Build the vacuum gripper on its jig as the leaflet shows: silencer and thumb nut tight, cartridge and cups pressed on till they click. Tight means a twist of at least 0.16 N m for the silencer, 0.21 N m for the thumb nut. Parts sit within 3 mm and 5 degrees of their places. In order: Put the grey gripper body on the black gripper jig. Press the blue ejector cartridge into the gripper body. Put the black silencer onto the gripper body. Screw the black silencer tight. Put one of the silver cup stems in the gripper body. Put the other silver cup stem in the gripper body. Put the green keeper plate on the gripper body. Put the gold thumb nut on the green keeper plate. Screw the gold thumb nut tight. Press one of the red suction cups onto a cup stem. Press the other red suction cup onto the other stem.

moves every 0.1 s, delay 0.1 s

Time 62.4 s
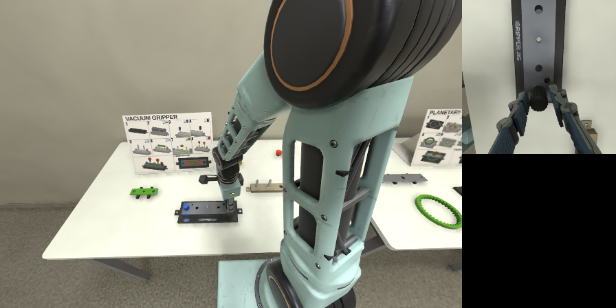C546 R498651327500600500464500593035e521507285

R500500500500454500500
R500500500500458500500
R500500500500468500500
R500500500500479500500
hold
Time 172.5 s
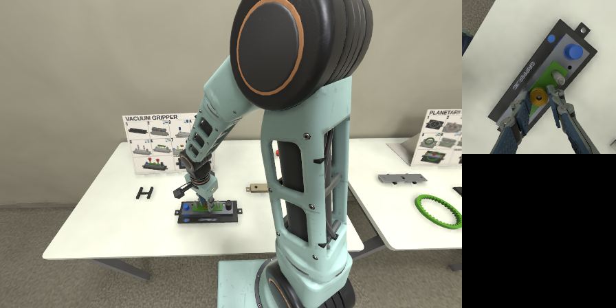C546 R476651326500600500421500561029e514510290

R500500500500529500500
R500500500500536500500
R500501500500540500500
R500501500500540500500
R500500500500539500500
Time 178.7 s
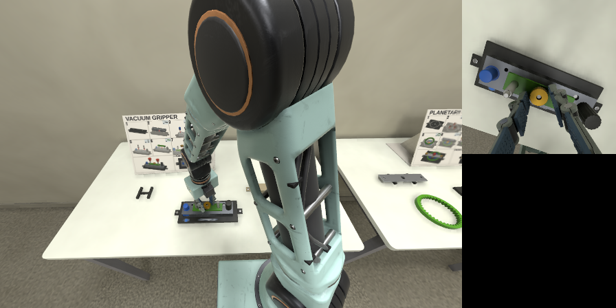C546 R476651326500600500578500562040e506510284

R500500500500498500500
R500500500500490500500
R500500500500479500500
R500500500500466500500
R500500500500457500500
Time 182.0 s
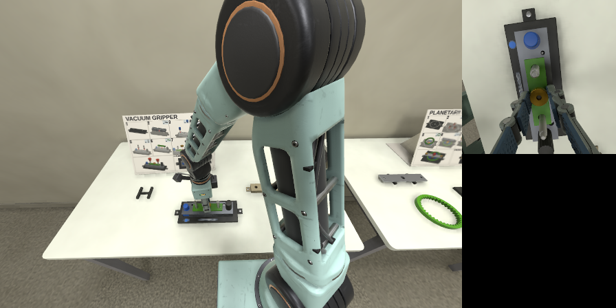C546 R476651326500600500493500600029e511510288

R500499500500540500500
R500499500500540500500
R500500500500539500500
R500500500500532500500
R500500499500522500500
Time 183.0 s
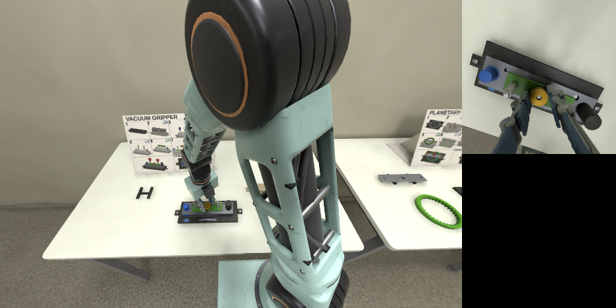C546 R476651326500600500578500562029e506510284

R500499500
hold
R500500500500498500500
R500500500500489500500
R501500500500479500500
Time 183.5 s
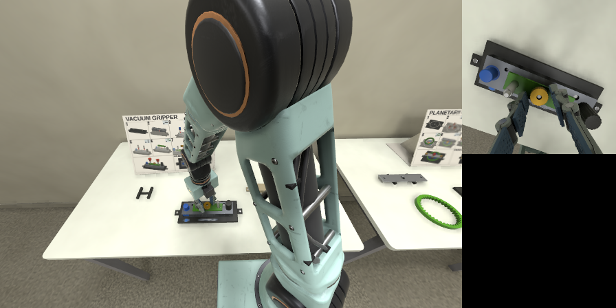C546 R476651326500600501578500563038e506510284

R501500500500467500500
R500501500500457500500
R500500501500453500500
R500500501500452500500
R500500500500452500500
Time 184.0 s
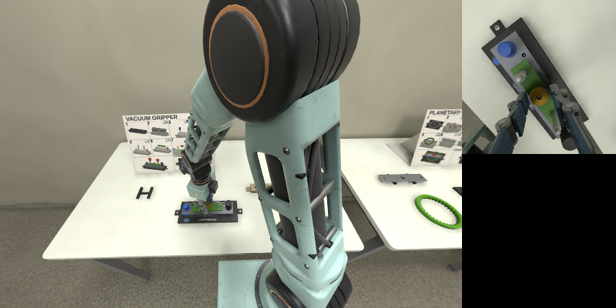C546 R476651326499600500523500597038e509510287

R500500500500451500500
R499500500500452500500
R499500500500453500500e505501504
R500500500500462500500
R500500500500473500500
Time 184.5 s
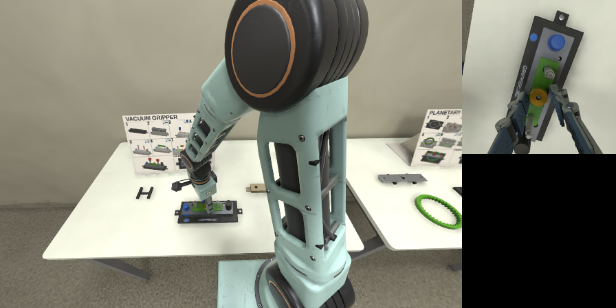C546 R476651326500600500444500583038e513510290

R501500500500486500500
hold
hold
R500500500500501500487
hold
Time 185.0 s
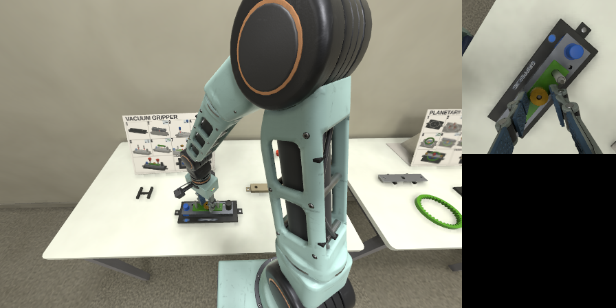C546 R476651326500600500419500559038e514510291

hold
hold
hold
hold
R500500500500508500500
R499500500500518500500
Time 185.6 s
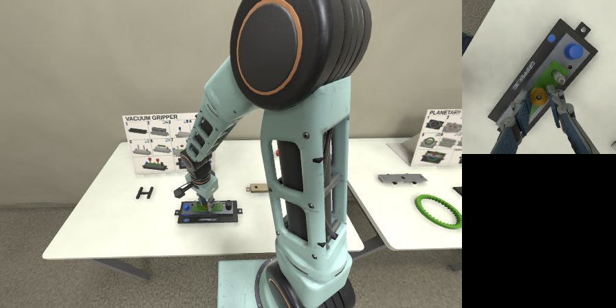C546 R476651326500600500421500561028e514510291

R499500500500528500500
R499500500500536500500
R500500500500539500500
R500501500500540500500
R499501500500540500500
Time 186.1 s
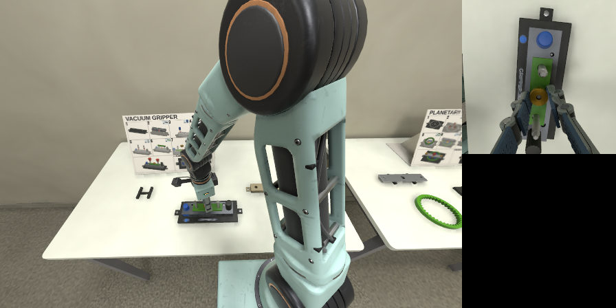C546 R476651326500600500470500595028e512510289

R499501500500541500500
R499501501500541500500
R500501501500540500500
R500500501500540500500
R500500501500539500500
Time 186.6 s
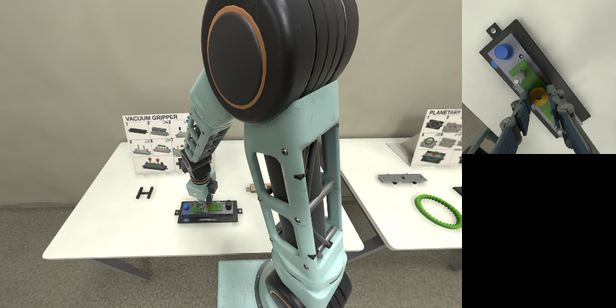C546 R476651326500600500545500589028e508510286

R500500501500532500500
R500500501500522500500
R500500501500512500500
hold
hold
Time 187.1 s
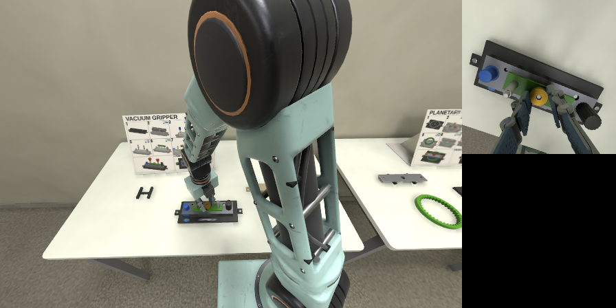C546 R476651326500600500579500562028e506510284

R500500501500499500515
R500500501500499500509
hold
hold
R500500499500498500500
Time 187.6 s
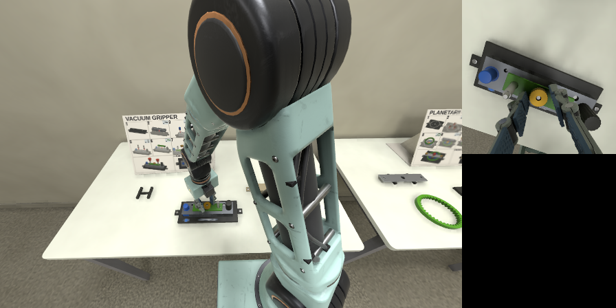C546 R476651326500600500578500562037e506510284

R500500499500490500500
R500500500500479500500
R500500500500466500500e503499503
R500500500500457500500
R500500500500453500500
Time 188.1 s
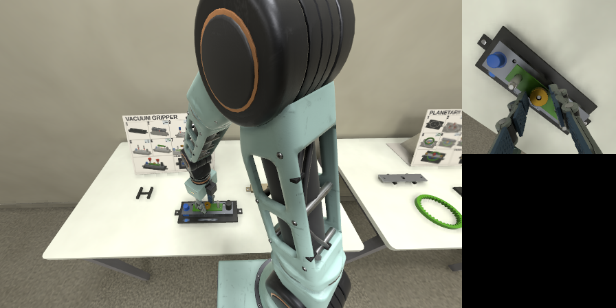C546 R476651326500600500548500588037e507510285

R500500500500452500500
R500500500500452500500
R500500499500453500500
R500500499500452500500
R500500500500454500500
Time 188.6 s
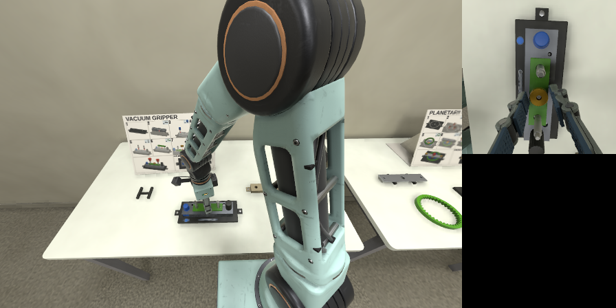C546 R476651326500600500460500591037e511510289

R500500500500463500500
R500500500500472500500
R500500500500485500500
hold
hold
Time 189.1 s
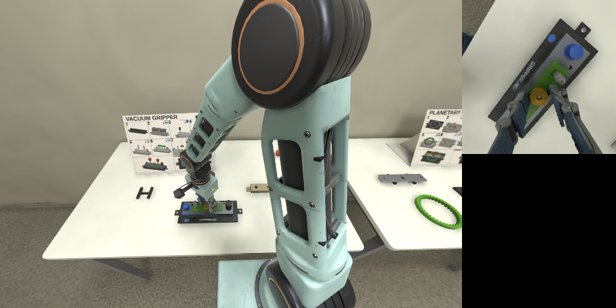C546 R476651326500600500419500559037e515510291

R500500500500501500488
hold
hold
hold
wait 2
R500500500500506500496
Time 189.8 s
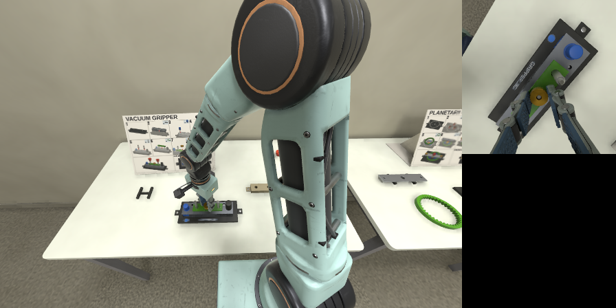C546 R476651326500600500420500560029e515510291

R500500500500513500500
R500500500500521500500
R500500500500527500500
R500500500500529500500e493500494
R500500500500530500500
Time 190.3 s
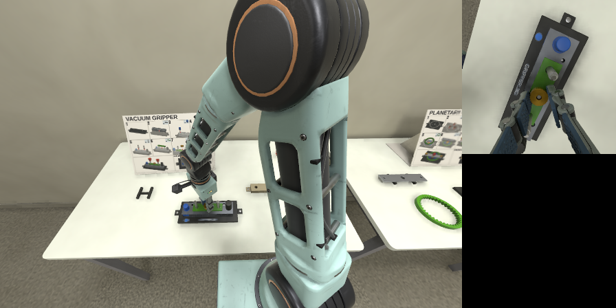C546 R476651326500600500441500581029e513510290

R500500500500530500500
R500500500500530500500
R500500500500530500500
R500500500500530500500
R500500500500530500500
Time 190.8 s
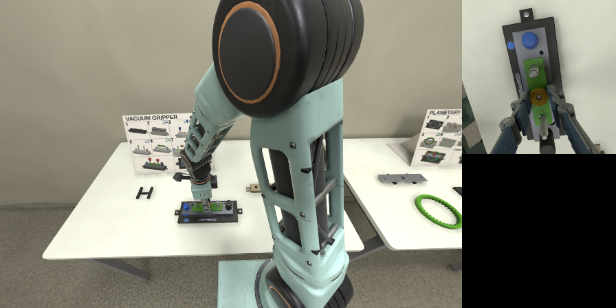C546 R476651326500600500494500600029e510510288

R500500500500530500500
R500500500500529500500
R500500500500530500500
R500500500500530500500
R500500500500529500500
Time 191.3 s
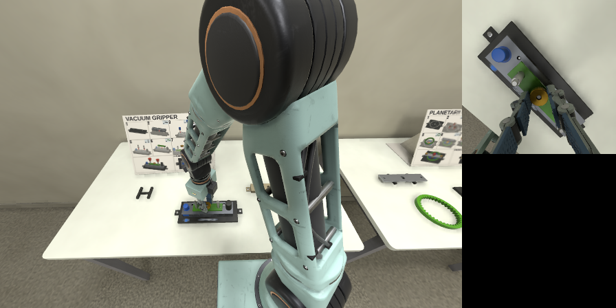C546 R476651326500600500549500587029e508510285

R500500500500524500500
R500500500500517500500
R500500500500509500500
hold
hold
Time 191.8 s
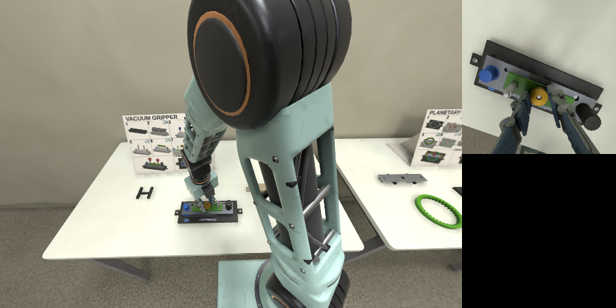C546 R476651326500600500578500562029e506510284

R500500500500500500515
R500500500500500500509
hold
hold
R500500500500498500500
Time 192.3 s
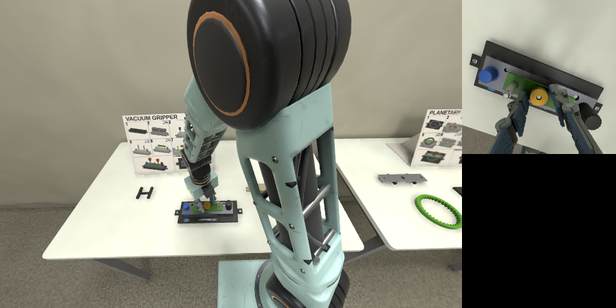C546 R476651326500600500579500562038e506510284

R500501500500489500500
R500501500500479500500
R500500500500467500500
R500499500500457500500e505499503
R500500500500454500500
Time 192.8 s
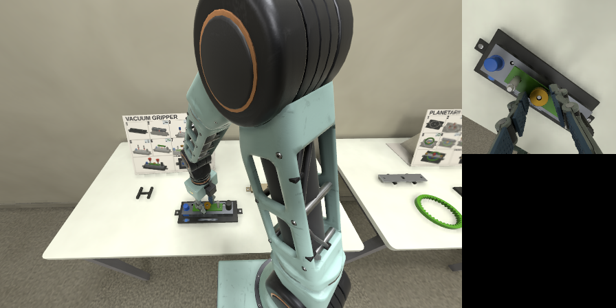C546 R476651326500600500555500583038e507510286

R500500500500452500500
R500500500500452500500
R500500500500452500500
R500500500500452500500
R500500500500453500500
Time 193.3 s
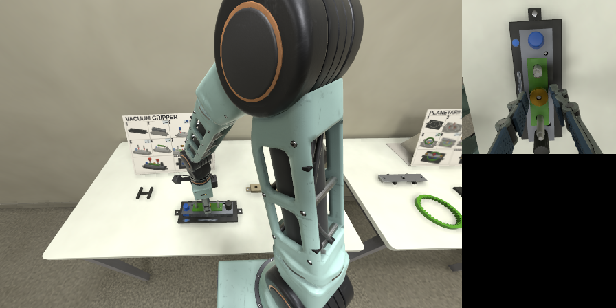C546 R476651326500600500469500595038e511510289

R500500500500462500500
R500500500500473500500
R500500500500486500500
R500500500500496500500
hold
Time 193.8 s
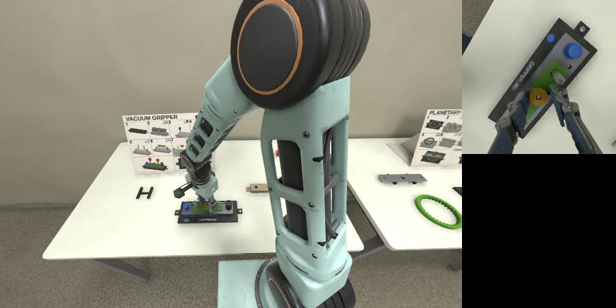C546 R476651326500600500420500560038e514510291

R500500500500500500487
hold
hold
hold
hold
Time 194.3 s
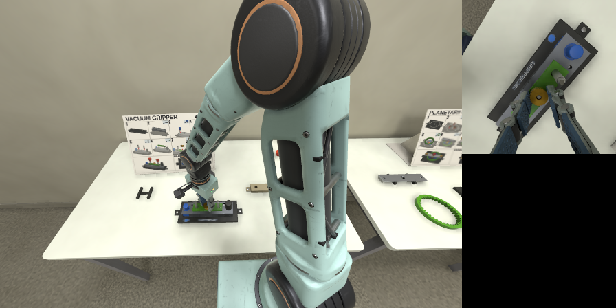C546 R476651326500600500419500559028e514511291

hold
R500500500500507500500
R500500500500514500500
R500500500500521500500
R500500500500527500500
R500500500500530500500
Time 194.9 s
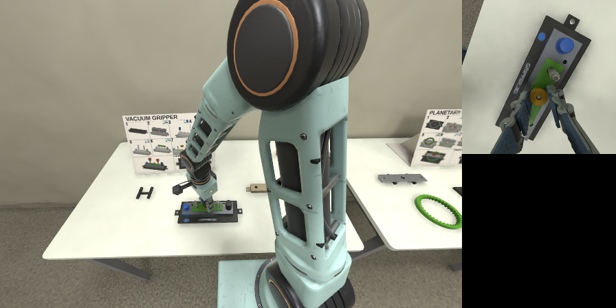C546 R476651326500600500436500577028e514510291

R500500500500530500500
R500500500500530500500
R500500500500530500500
R500500500500530500500
R500500500500530500500e493500494
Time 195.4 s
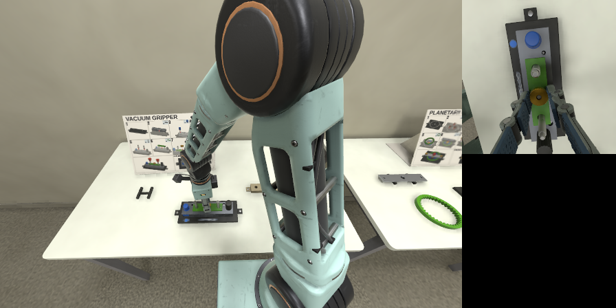C546 R476651326500600500489500599028e511510288

R500500500500530500500
R500500500500529500500
R500500500500529500500
R500500500500530500500
R500500500500530500500
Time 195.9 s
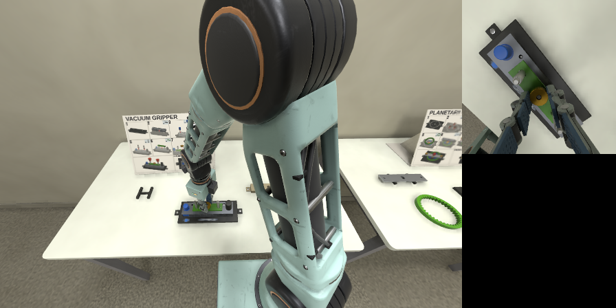C546 R476651326500600500544500590028e508510286

R500500500500529500500
R500500500500523500500
R500500501500517500500
R500499501500509500500
hold
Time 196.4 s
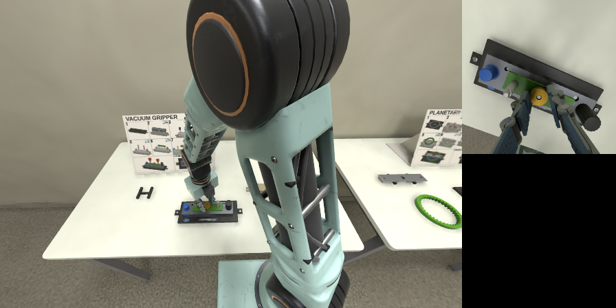C546 R476651326500600500578500563028e506510284

hold
R500499500500500500514
R500499500500500500509
hold
R500500500
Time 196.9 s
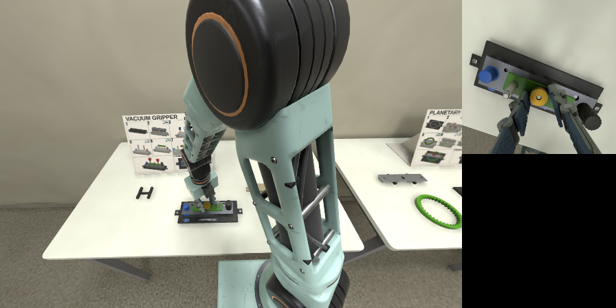C546 R476651326500600500578500562038e506510284

R500501500500498500500
R500501500500490500500
R500500500500479500500
R500500499500466500500
R500500499500457500500
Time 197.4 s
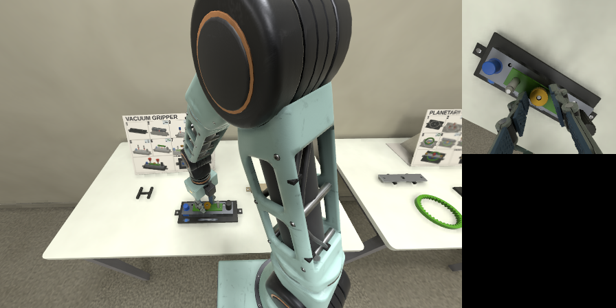C546 R476651326500600500563500578038e506510285

R501500500500452500500
R500500500500453500500
R500501500500452500500
R500501500500452500500e505500505
R500500500500452500500
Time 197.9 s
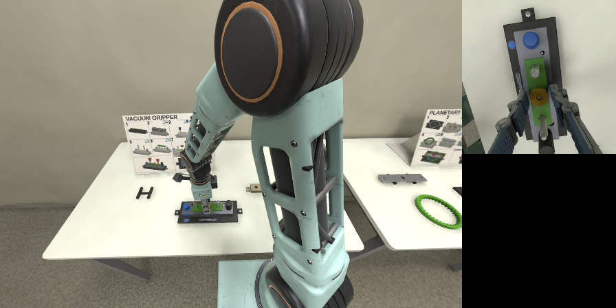C546 R476652326500600500477500597038e511510288

R500500500500455500500
R501500500500462500500
R500500500500473500500
R500500500500485500500
hold
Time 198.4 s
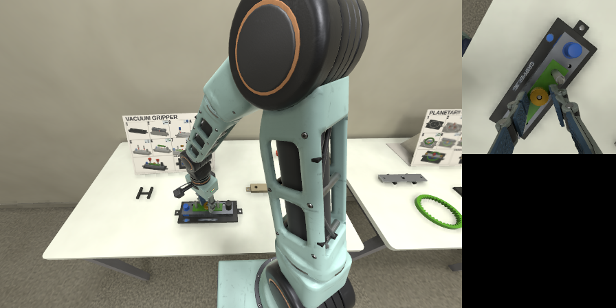C546 R476652326500600500422500563038e514511291

hold
R500500500500501500488
hold
hold
hold
